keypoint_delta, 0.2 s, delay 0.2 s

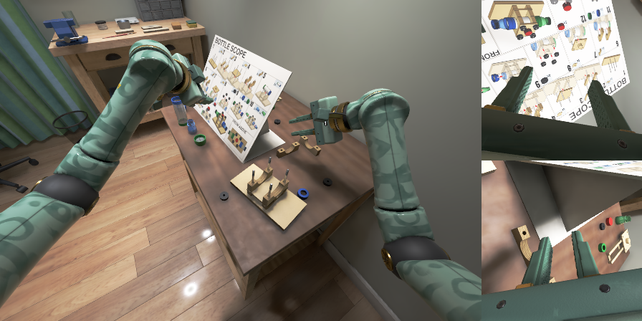R 162 334 436, -58 61 54, -23 -76 61, 26. L -112 257 522, 26 57 78, -43 -66 62, 70. Base. Head 3 48. Camera 1219, 0 74 67, 100 0 0

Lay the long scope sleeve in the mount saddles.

R500500500 L442528517448516495520464530 B500500500
